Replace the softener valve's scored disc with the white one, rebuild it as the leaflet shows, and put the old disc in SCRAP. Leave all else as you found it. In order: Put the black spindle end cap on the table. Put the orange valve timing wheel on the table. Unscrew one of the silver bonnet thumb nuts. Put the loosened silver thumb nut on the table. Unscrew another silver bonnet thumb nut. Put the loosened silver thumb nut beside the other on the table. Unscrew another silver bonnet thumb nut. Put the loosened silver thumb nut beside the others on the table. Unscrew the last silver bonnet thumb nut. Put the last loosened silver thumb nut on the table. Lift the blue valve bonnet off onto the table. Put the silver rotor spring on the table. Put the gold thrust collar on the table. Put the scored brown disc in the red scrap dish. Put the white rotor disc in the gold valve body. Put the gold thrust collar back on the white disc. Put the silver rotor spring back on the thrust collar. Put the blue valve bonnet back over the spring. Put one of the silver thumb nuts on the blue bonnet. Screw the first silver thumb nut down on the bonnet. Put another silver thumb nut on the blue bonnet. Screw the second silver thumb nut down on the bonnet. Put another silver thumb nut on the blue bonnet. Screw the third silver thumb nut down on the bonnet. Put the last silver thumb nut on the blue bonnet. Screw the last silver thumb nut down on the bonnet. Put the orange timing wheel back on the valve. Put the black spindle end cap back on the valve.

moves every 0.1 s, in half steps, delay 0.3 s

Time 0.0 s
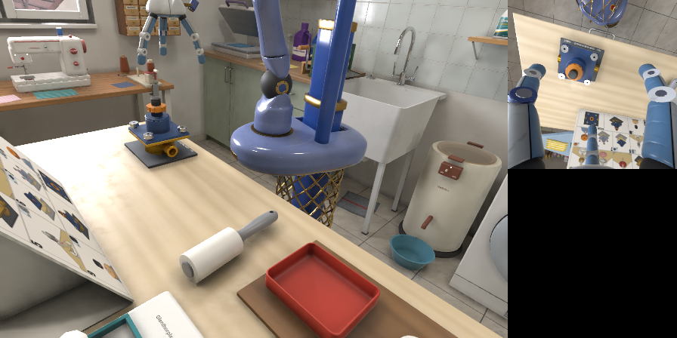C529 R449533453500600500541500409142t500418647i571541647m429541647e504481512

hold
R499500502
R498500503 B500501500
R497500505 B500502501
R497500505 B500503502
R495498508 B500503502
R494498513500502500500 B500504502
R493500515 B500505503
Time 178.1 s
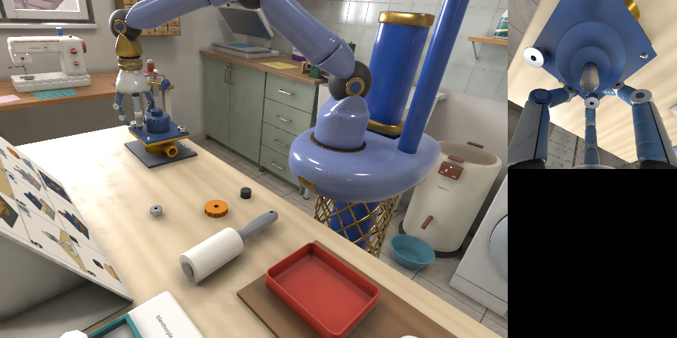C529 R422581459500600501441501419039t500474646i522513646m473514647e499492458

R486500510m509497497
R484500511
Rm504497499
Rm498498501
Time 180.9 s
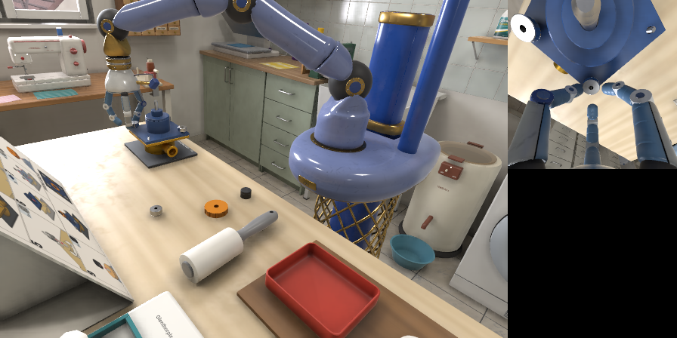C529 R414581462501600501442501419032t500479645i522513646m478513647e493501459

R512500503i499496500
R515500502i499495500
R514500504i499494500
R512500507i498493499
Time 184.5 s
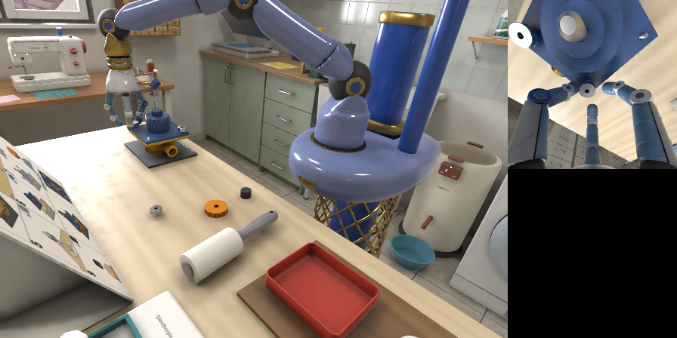C529 R415581459501600501441501419038t500471647i523513647m478513646e494500458

R501498522t500507498
R502498523
R506500513t500497501
R511500505t500495502
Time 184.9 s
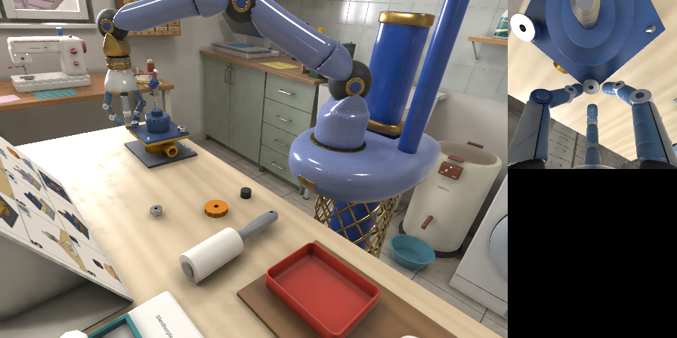C529 R414581463501600501442501419033t500479645i523513647m478513646e493501459

R513500501t500495502i498496499
R512500503
R511500505i498494498
R512500507i498493498
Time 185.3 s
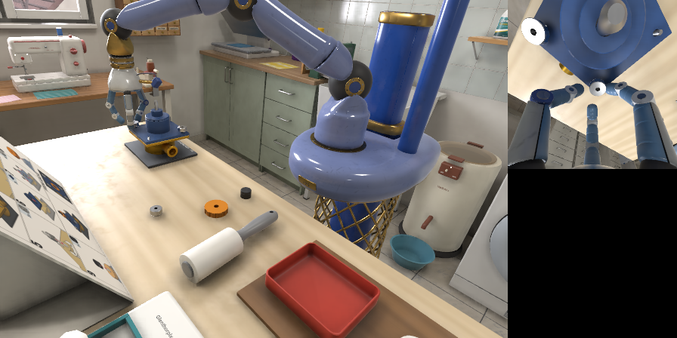C529 R416581463500600501441501419037t500475646i524517647m478513646e495499460

R512498510
R510498511i497492498
R507500511i495492498
R504500512i494493498
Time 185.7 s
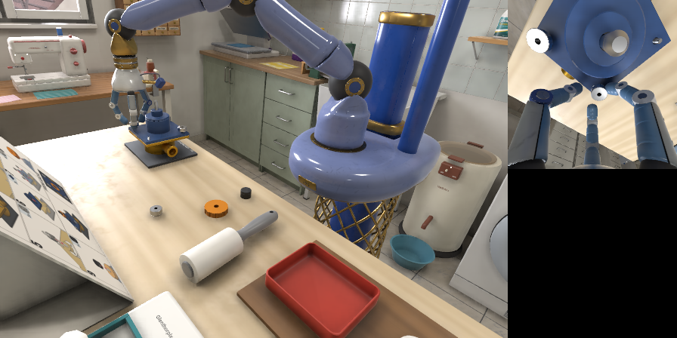C529 R418581464500600501441501419038t500474647i526515647m478513646e496496460

R502500501i493494498
R499500487i492495498
R496500476i492497498
R496500476i494498498
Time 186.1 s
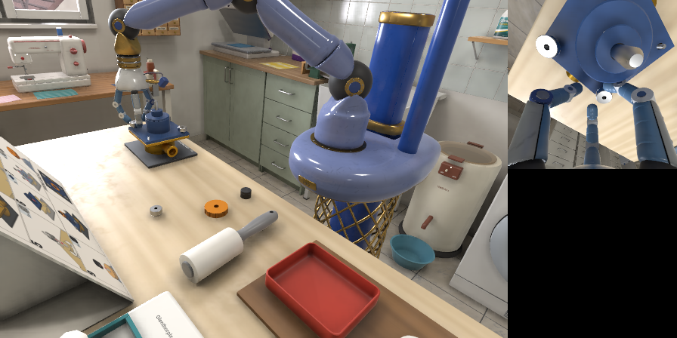C529 R419581465501600501441501419036t500474647i525510647m478513646e497495461

R498500485i496500498
Ri498502499
Ri502505501
Ri503505502
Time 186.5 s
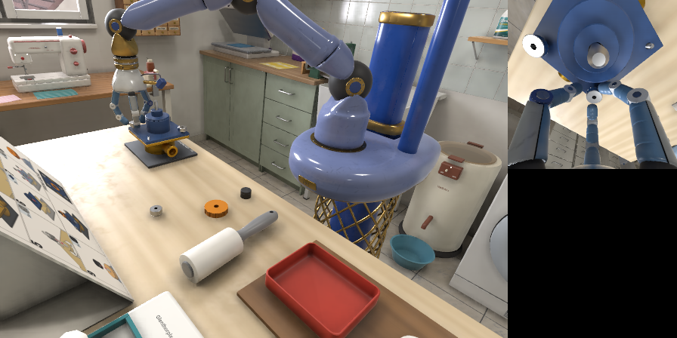C529 R418581461501600501442501419032t500474647i519507645m478513646e496496459

Ri504504502
hold
R502500501
R508500503
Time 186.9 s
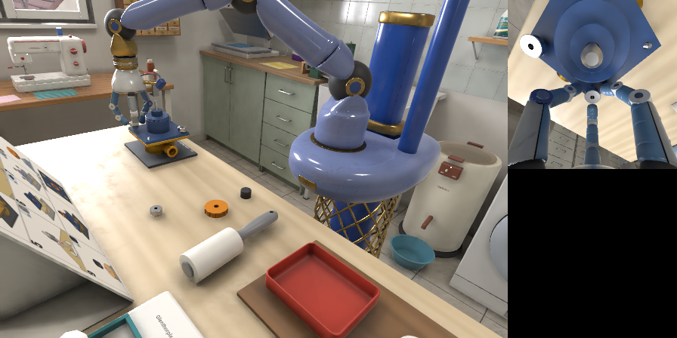C529 R418581461501600501442501419034t500474647i521512646m478513646e496496459

R516498505
R519498507
R519498507
R511500502
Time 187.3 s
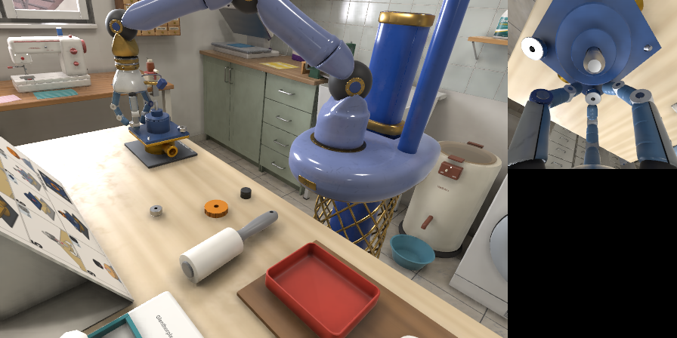C529 R420581462500600501442501419036t500474647i523513647m477513647e498494459

R502500497m504498499
R498500492m506497499
R499500490m507497499
R500500488
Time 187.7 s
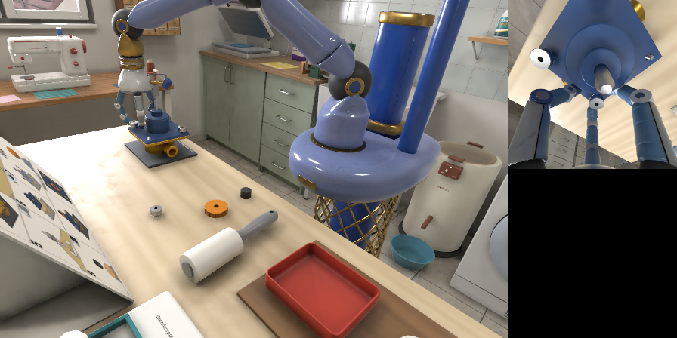C529 R422581462500600501441501419039t500474647i523513647m473515647e499492459

R501500487m509499498
R502500485
R504500486m511500497
R498500485m512500497
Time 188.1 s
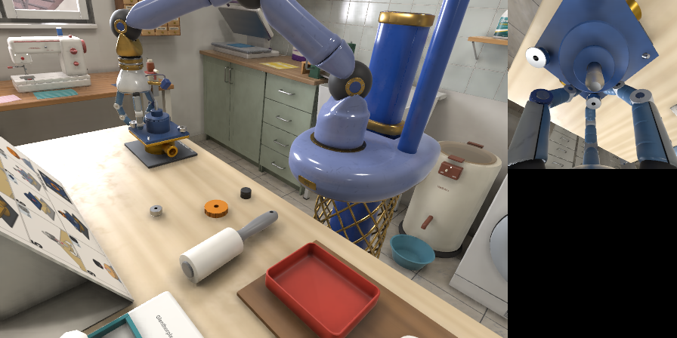C529 R422581461500600501441501419038t500474647i523513647m472512648e499492458

R490500482m513499497
R483500482m512498497
R481500488m502499499
R488498497m495500501
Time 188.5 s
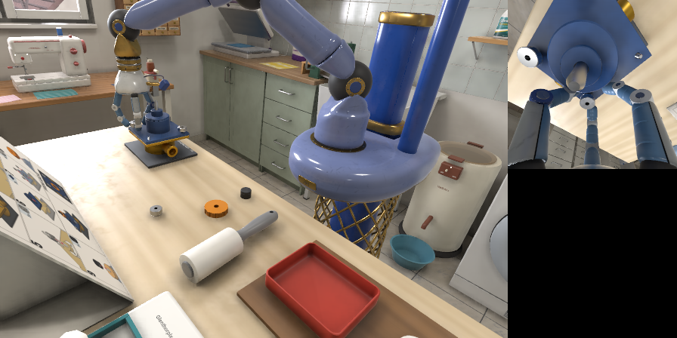C529 R421581457501600501441501419034t500474647i523513647m480514646e498493457

R492498505
R491500511t500503499m495501501
R490500512
R489500510t500504498
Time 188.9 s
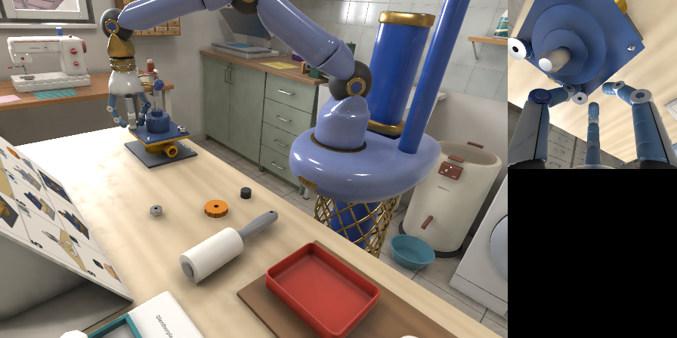C529 R418581456501600501441501419036t500471647i523513647m480512646e496496457

R489500507t500505498
R485500505t500506498
R485500502
R487500499t500507498
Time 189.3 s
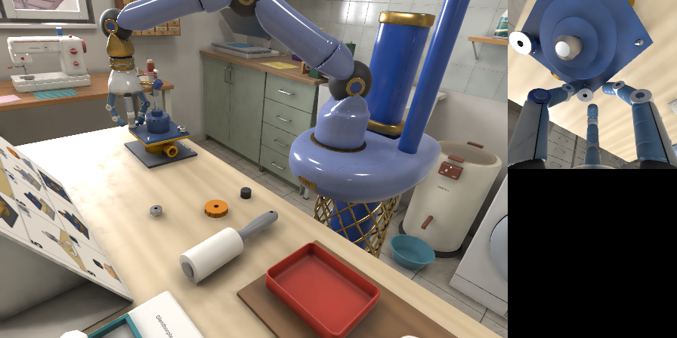C529 R417581459501600501441501419038t500471647i523513647m478513646e495498458

R488500497
R492500505t500508498
R498500515t500508498
R501498522t500507498
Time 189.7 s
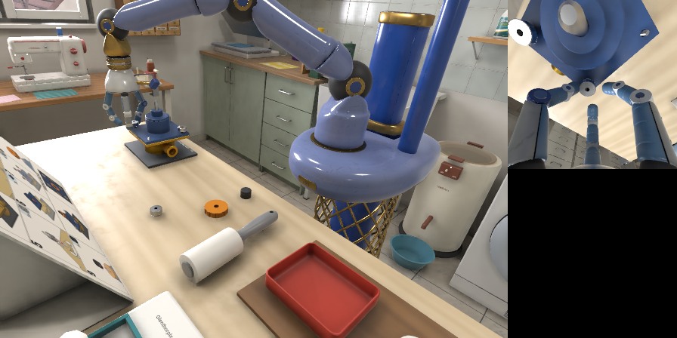C529 R414581460501600501441501419037t500472647i523513647m478513646e493501458

R502498523
R508498514t500497501
R511500505t500495501
R512500500t500495501i498496499
